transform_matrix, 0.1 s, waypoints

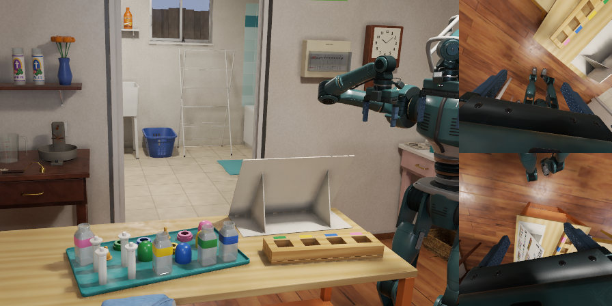R 322 -144 378, 0 0 -100, 0 100 0, 110. L 494 176 447, 0 0 -100, 0 -100 0, 110. Base. Camera 1869 883 689, -61 -75 -25, -78 62 3
right matrix: -1.000 0.000 -0.001 0.322 0.000 1.000 0.001 -0.144 0.001 0.001 -1.000 0.378; gripper: 0.110
left matrix: 1.000 0.002 0.000 0.494 0.002 -1.000 0.000 0.176 0.000 0.000 -1.000 0.447; gripper: 0.110
base: 0.000 0.000 0.000

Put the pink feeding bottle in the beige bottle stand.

right matrix: -1.000 0.000 -0.001 0.321 0.000 1.000 0.001 -0.144 0.001 0.001 -1.000 0.378
left matrix: 1.000 0.002 0.000 0.494 0.002 -1.000 0.000 0.176 0.000 0.000 -1.000 0.448
base: -0.013 -0.050 0.084
